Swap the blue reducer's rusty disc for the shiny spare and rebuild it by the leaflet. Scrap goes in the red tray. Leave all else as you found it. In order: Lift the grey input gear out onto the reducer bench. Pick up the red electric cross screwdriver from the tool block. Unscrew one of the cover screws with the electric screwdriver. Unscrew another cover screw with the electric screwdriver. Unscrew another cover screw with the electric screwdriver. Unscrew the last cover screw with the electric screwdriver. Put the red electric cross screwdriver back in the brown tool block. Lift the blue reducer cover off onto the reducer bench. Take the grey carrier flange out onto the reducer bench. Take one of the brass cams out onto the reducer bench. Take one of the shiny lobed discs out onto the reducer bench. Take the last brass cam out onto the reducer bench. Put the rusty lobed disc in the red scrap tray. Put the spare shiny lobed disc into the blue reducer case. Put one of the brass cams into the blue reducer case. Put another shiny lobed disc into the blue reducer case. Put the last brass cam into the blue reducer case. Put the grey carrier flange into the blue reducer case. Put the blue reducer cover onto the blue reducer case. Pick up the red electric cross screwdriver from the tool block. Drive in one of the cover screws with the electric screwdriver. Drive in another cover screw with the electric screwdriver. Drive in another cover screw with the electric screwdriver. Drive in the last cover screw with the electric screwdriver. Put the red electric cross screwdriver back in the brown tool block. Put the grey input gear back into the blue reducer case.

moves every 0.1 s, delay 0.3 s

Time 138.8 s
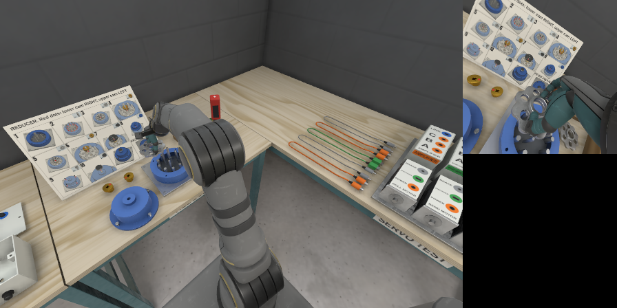C545 R430627386480597486443500582020t513516591i514562592m505538553e494556309

hold
hold
hold
R499500498500498499500
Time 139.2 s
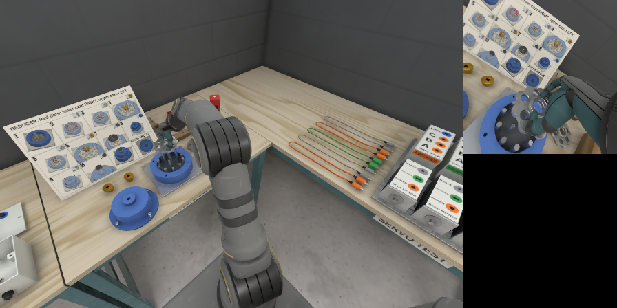C545 R438630393480597484438500578020t513516591i514562592m505538553e496559314

R498503496500497498500
R499508497
R500514498e495503503
R501523500
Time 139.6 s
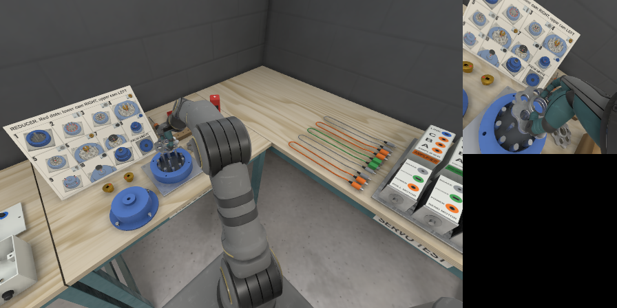C545 R438630393481597484437500578020t513516591i514562592m505538553e497559314

R501530500
R501532501
R501529501
R501524501
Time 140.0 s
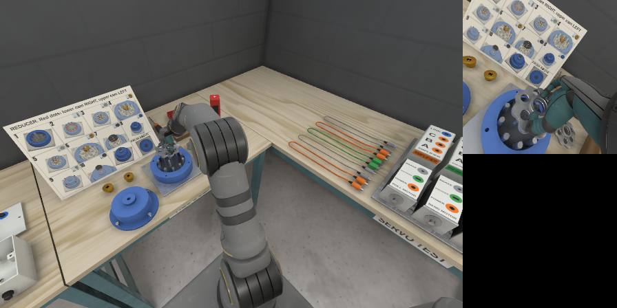C545 R438636392483597484436501577020t513516591i514562592m505538553e495560315

R501521501
R501519500
R501518501
R501519500
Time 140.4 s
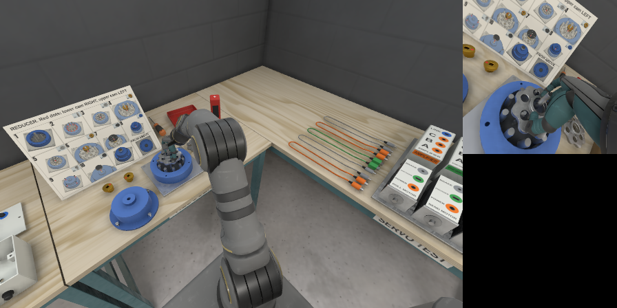C545 R438646392482597484436501577020t513516591i514562592m505538553e495563319

R501519500
R501518500
R501514500
R501509500
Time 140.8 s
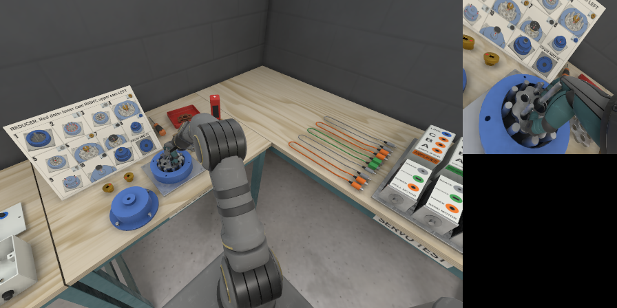C545 R438653392482597484436501577020t513516591i514562592m505538553e495566322

hold
hold
hold
R500500501t500507498i501493498
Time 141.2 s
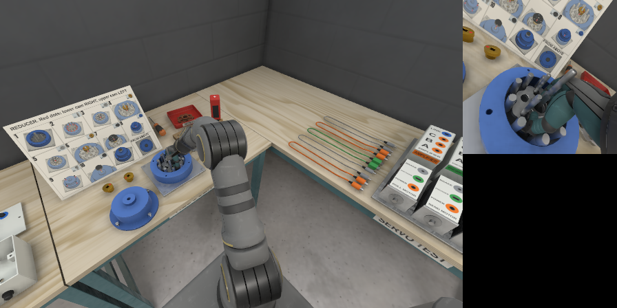C545 R439658392482597484436501577020t513516591i514562592m505538553e496568325

Rt500499500i500499500
Ri500501500
Rt500498500i500502500
Rt500498500i500503500
Rt498497500i499503500
Ri499503500
Rt498498500
R501496500
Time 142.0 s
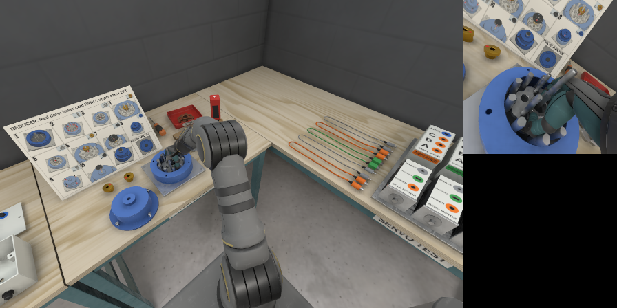C545 R439658393482597484436501577023t514514591i514563592m505538553e496568325

R501490500
R501479500t499498499
R501467500i500501499
R500456500i500500499
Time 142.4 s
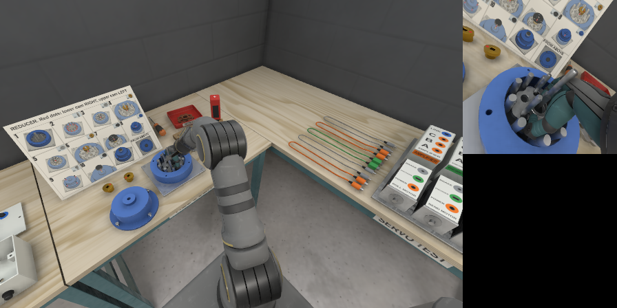C545 R439658393482597484436501577026t513513591i513566592m505538553e496568325

R499448500t501501500m500499503
R499447500m500500505
R500450500m500500505
R498461499499499499500t500499500i500502500m500500505
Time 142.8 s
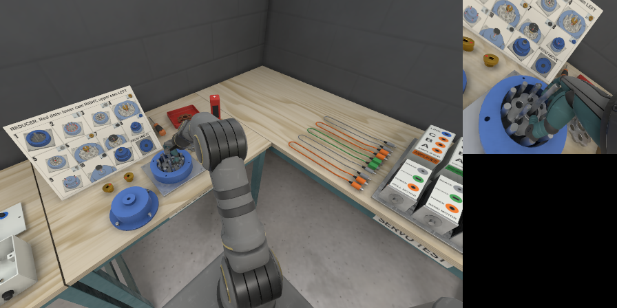C545 R439649392482597484436501577028t512511591i513567591m505538553e495564321

R492475497499497500500m500499504
R482492492500495500500
R468505486500492501500m500500502
R455514479500490500500
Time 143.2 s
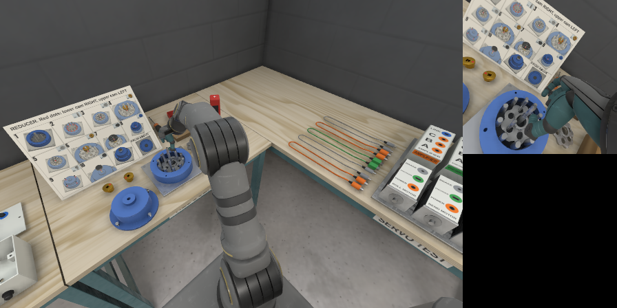C545 R438632392483597484436501577027t513512591i513567591m505537559e495559315

R446519476500489500500
R441522473500489501500
R440524472500490501500
R440524472500490501500
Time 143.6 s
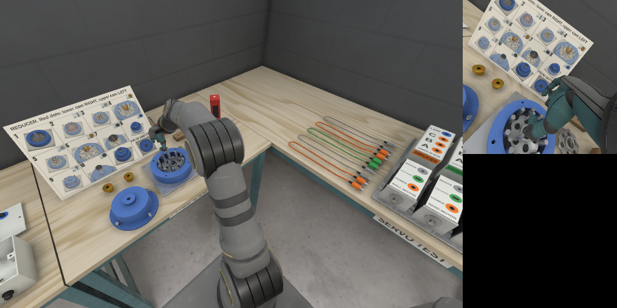C545 R429631388484597482430501571029t513511591i513568591m505536562e493560315

R441524472500490501500
R443524473500489501500
R446523475500489501500
R454519479500490501500
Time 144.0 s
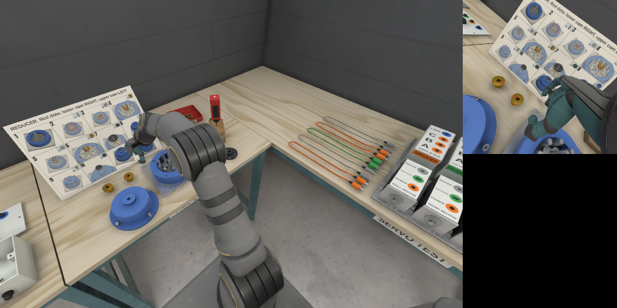C545 R409639379486597480421501562029t513511591i513568591m505537562e484566317

R467514485500492501500
R481508491500495501500
hold
R498501499
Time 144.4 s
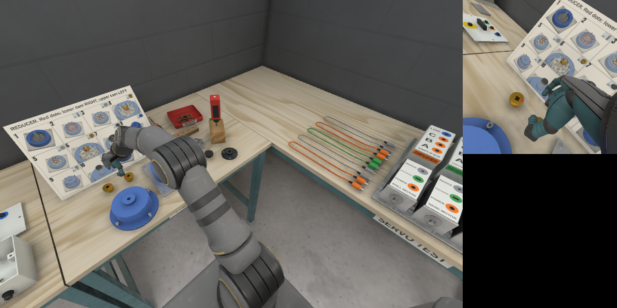C545 R390647370488597478414501551029t513511591i513568591m505537562e474575319

hold
hold
hold
R499503499500499500500
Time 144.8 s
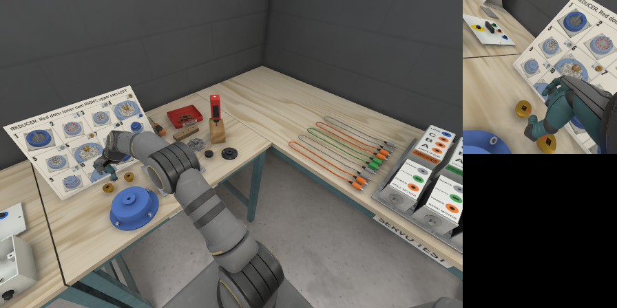C545 R385650367489597477412501547029t513511591i513568591m505537562e471579320

R497508497
R493517494501498500500
R491523492501497500500
R492526493
R495524496
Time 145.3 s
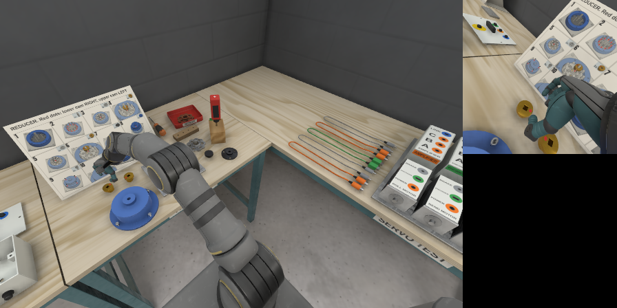C545 R384651367489597478411501546029t513511591i513568591m505537562e471580320

R498520498
R500515500500500501500
R501509500
hold
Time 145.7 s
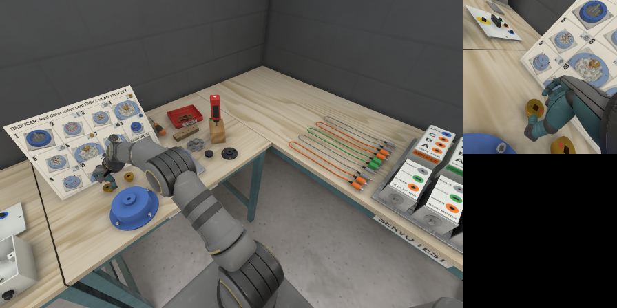C545 R382660364490597478410500544029t513511591i513568591m505537562e469584321

hold
Rt500503500i500497501
Rt501506500i500495501
Ri500495500
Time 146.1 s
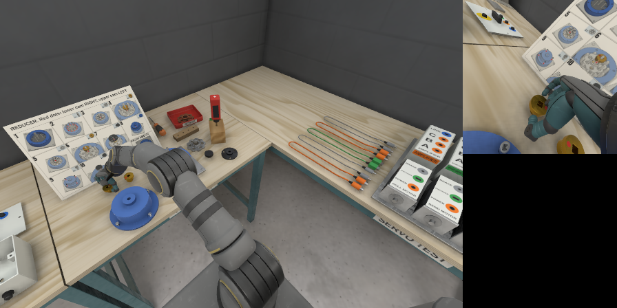C545 R382663364489597478410500544029t513511591i513568591m505537562e469586322

Ri501495500
Ri501495500
Rt500498500i500499500
Rt500501499i501496498m500500499
Rt500506498i501493497m500500497
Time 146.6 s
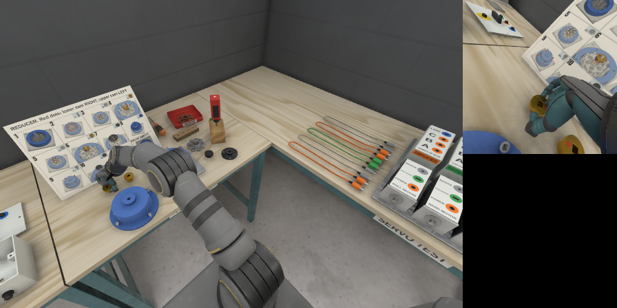C545 R382663364489597478410500544021t514516591i513563592m505537562e469586322

Rt500510497i501490496
Rm500500497
Rt501512497i502489497m500500497
hold
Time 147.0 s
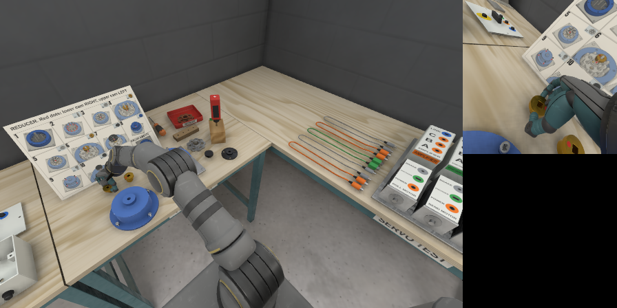C545 R382663364489597478410500544020t513516590i514561591m505537561e469586322

Rt501511497m500500497
hold
R500498501
R500494501m500500498
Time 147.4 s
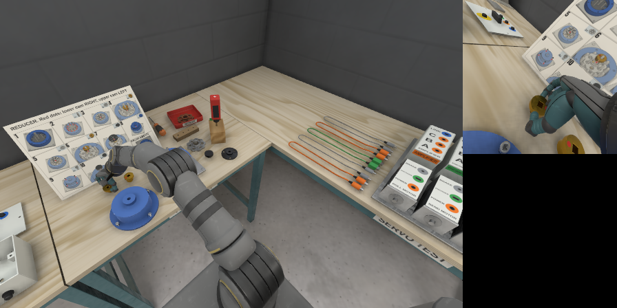C545 R382663364489597478410500544019t513516591i514561591m505537557e469586322

R501488501
R506481503500501500500
R512476505500502500500m500501498
R523469511500504500500
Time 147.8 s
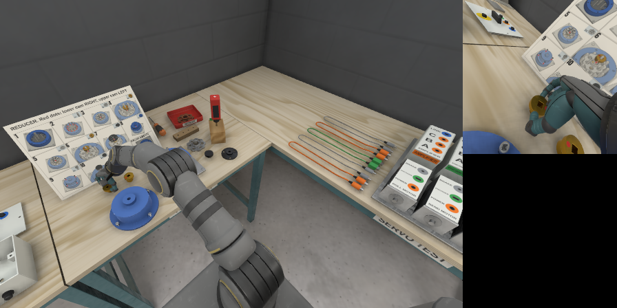C545 R382663364489597478410500544019t513517591i514561592m505537555e469586322

R532463516500506500500
R540459520500508500500
R545459522500510500500
R549462524499511500500e525470488
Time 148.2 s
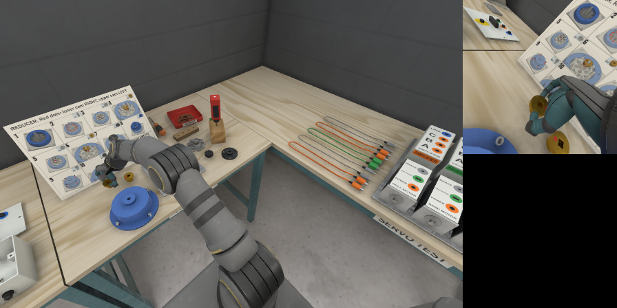C545 R385656366488597478411500546020t513517591i514561592m505538553e471580321

R551465525499512499500
R553468526499512499500
R554471526500513499500
R556476527500513500500
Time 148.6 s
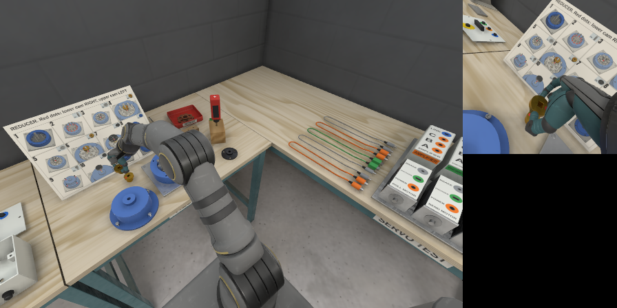C545 R400642373486597480417499555020t513517591i514561592m505538552e481569318

R556480527500513500500
R553486527500512500500
R548491524500510499500
R537497519500508499500
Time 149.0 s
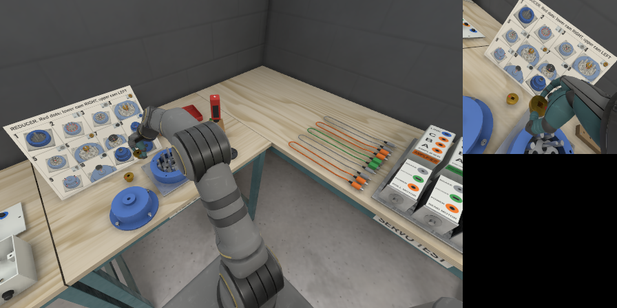C545 R418632382483597482426500567020t513517591i514561592m505538552e489561314

R526500513
R513500506500502500500
R506500503500501500500t502511497
hold
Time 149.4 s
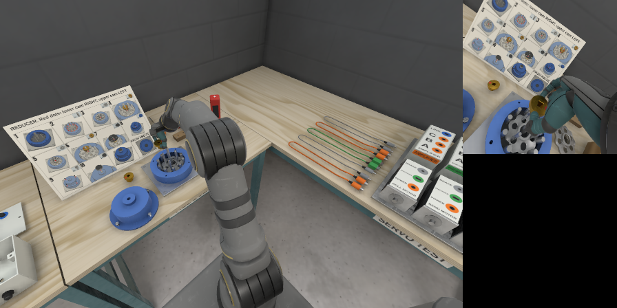C545 R435628391481597484435500576020t513517591i514561592m505538552e495558313

hold
hold
R499503500500499500500
R499507499500498500500
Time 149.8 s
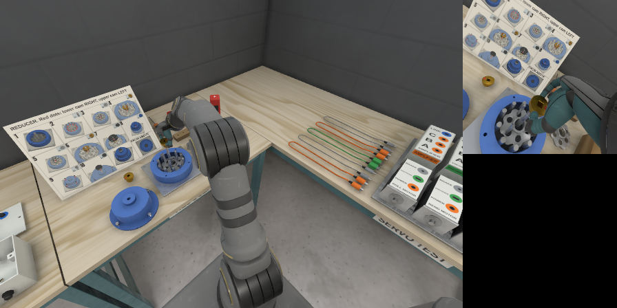C545 R438629392481597485437500578020t514516591i514561592m505538552e496558313

R499513500
R500517500
R501524500
R500529500
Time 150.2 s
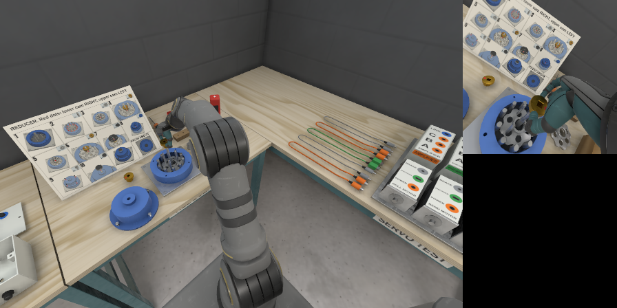C545 R438630392481597484437500577020t514516591i514561592m505538552e496559314

R500530500
R500527500
R501523500
R500521500
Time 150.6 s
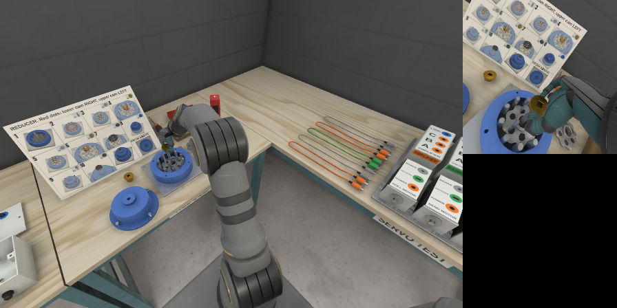C545 R438637392481597484436500577020t515516591i514561592m505538552e495560316

R501520500
R500520501
R500519500
R500519500
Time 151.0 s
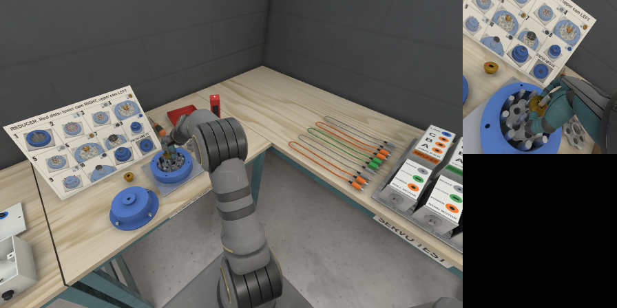C545 R438646392481597484436500577020t515516591i514561592m505538552e496563320

R500516500
R500514500
hold
hold
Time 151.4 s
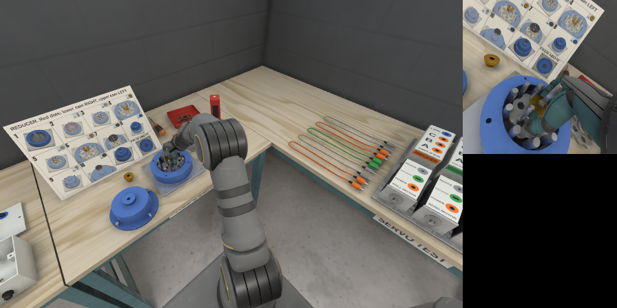C545 R438653392481597484436500577020t515516591i514560592m505538552e496566323

hold
R500504500
R500500500
R500495500
R499490500
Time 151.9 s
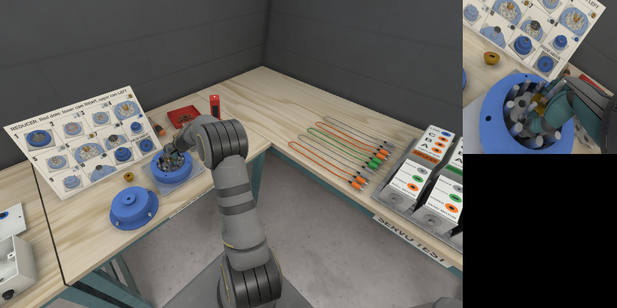C545 R437655393480597484436499577019t516517590i515559590m505538552e496567325

R499481500
R500474500
R500470500
R500469500
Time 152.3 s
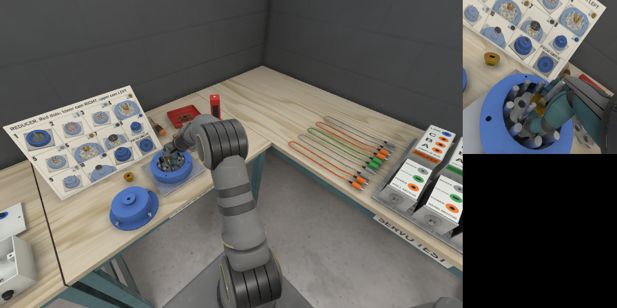C545 R438653392481597484436500577019t516517591i515560591m505538552e496566323

R500468500
R500469500
R500469500
R500470500
